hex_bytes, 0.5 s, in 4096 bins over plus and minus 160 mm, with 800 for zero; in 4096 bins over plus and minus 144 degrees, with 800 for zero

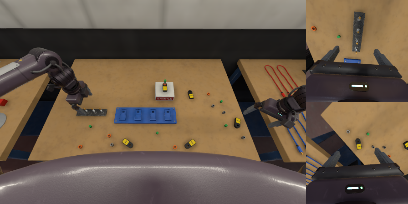R 502 549 229, -8 100 6, -86 -10 50, 110. L -355 574 329, 0 100 0, 0 0 100, 110. Base. Head 0 60. Camera 700, 0 86 50, 100 0 0

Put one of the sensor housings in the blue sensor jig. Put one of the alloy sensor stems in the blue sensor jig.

7C78AB9228148177D4000800800800800800800000800800800800800
